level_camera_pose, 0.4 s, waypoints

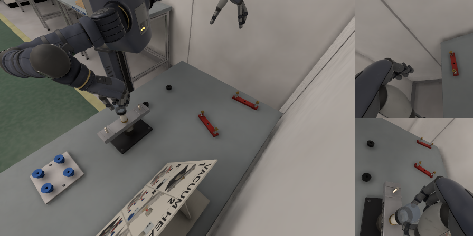R -185 411 377, 0 100 0, 94 0 34, 19, tips 15 22 124, 15 67 125, 7 45 63, -10 42 56, -22 41 51. L 209 274 717, 0 100 0, -97 0 23, 96, tips 15 12 123, 21 -106 124, 4 -106 125, -13 -107 122, -28 -104 102. Base. Camera 587, 2 78 62, 100 -3 0
R454603344500600500594500534019t500500500i500500500m500500500r500500500l500500500 L552569429500600500403500523096t500500500i500500500m500500500r500500500l500500500 B500500500

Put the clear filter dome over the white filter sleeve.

R454604344500600500594500534004t501512498i502488497
